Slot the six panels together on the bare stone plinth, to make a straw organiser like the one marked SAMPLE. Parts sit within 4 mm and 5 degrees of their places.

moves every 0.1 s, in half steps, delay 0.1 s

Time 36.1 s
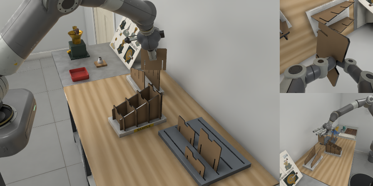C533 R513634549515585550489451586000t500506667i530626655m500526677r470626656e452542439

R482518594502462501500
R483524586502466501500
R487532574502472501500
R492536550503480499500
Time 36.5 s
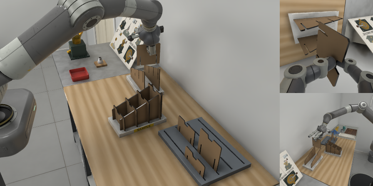C533 R509639569499585552466451580000t500506667i530626655m500526677r470626656e460558452

R495534526503490499500
R497518508
R500504500
hold
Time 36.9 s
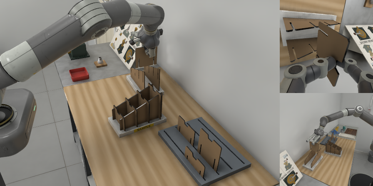C533 R508645574496585553460450577000t500506667i530626655m500526677r470626656e462563455

hold
R501504496498500499500
R501508496496500499500
R499514497496500499500
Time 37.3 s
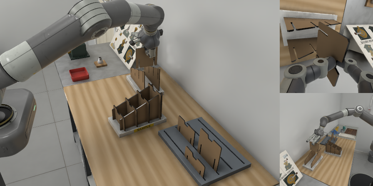C533 R508646574496586552460451578000t500506667i530626655m500526677r470626656e462563456

R498518499
R500520500
R500520500
R500526500
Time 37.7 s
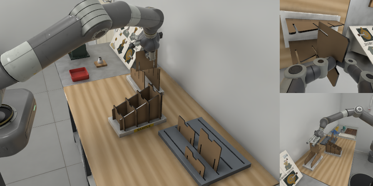C533 R508651574497586551460452578000t500506667i530626655m500526677r470626656e462564456

R498530499
R499536497
R501536498
R500534500
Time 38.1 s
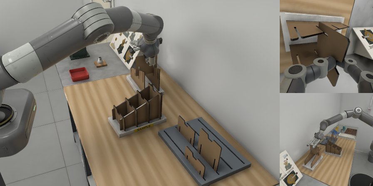C533 R508659574497586551460452578000t500506667i530626655m500526677r470626656e464568457

R500534500
R500536500
R500536500
R500540500
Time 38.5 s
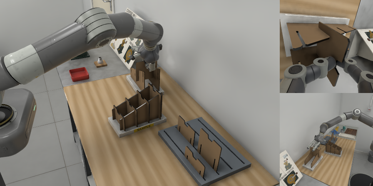C533 R508667574496586551460452578000t500506667i530626655m500526677r470626656e465572458

R501540498
R501536498
R500528500
R500514500
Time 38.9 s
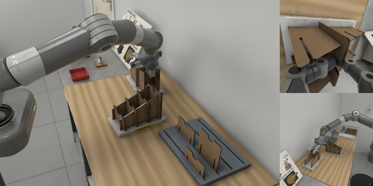C533 R508674574496586551460452578000t500506667i530626655m500526677r470626656e467576459

hold
hold
Rt500497501m500502499
Rt500492505m500509500
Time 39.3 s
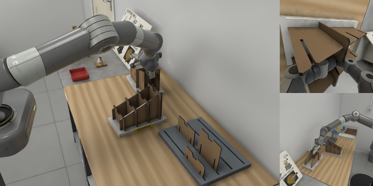C533 R508675574497586551460452578000t500506667i530626655m500528677r470626656e467576459

Rt500489506m500509499
Rt500489507m500509499
Rt500495502m500504500
Rm500500501
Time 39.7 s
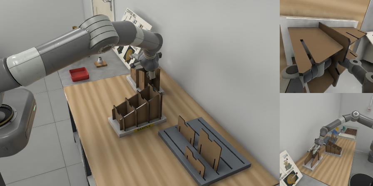C533 R508675574497586551460452578018t500496673i530626655m500537677r470626656e467576459

Rt500500498
hold
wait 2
R500476500
R502454494
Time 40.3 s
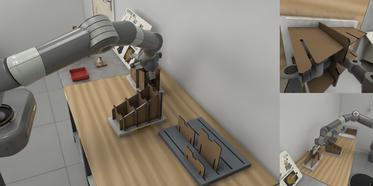C533 R508673574497586551460452578016t500496672i530626655m500535678r470626656e467575459

R507442475498508495500
R516444451493518489500
R524456430492526486500e467416469
R530474413492532486500
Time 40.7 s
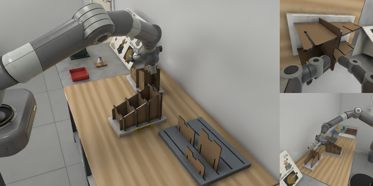C533 R511662566506587548465457583016t500496672i530626655m500535678r470626656e461560453

R533486406492534486500
R533488406493532489500
R532490407496530492500
R535492404498532493500
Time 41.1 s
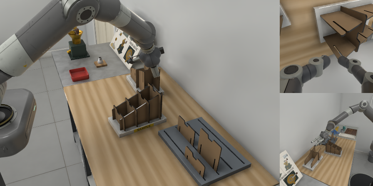C533 R518659545526588541484462591016t500496672i530626655m500535678r470626656e452544448

R535494404498532493500
R532494407500530496500
R534496408501530498500
R537498405501530498500
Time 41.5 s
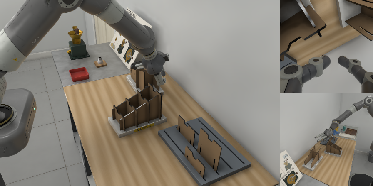C533 R527657521539586532508462592016t500496672i530626655m500535678r470626656e444536445

R535498404501528498500
R533496406502528501500
R535496404503530503500
R537500405503528503500
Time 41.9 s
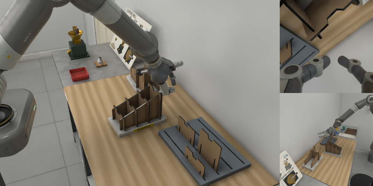C533 R534657502545586526526460588016t500496672i530626655m500535678r470626656e442533441

R537500407504528501500
R535498406504528501500
R535498406503528503500
R537498405503528503500
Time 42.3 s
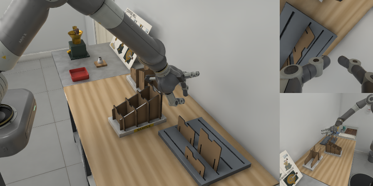C533 R543657478548586517547458577016t500496672i530626655m500535678r470626656e442533435

R537500407504528501500
R535500406503530499500
R535502406503530499500
R536502409505528498500
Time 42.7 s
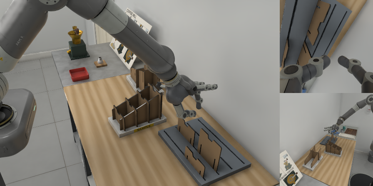C533 R552657457551586509564456563016t500496672i530626655m500535678r470626656e444534431

R533506410504526495500
R527508421502524494500
R519514449501516496500
R512522474501508498500
